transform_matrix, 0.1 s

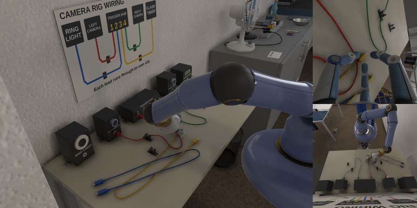R 513 51 822, 8 -70 -71, -82 -45 35, 31, tips 0 -23 147, 20 12 146, -20 12 147. Base. Camera 72 730 1456, 53 -66 -54, -80 -60 -5
matrix: 0.567 -0.820 0.083 0.513 -0.553 -0.453 -0.699 0.051 0.611 0.350 -0.710 0.822; gripper: 0.031; thumb: 0.000 -0.023 0.147; index: 0.020 0.012 0.146; middle: -0.020 0.012 0.147
base: 0.000 0.000 0.000

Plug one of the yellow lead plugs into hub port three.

matrix: 0.558 -0.827 0.070 0.506 -0.557 -0.436 -0.707 0.039 0.615 0.355 -0.704 0.810; thumb: 0.000 -0.024 0.147
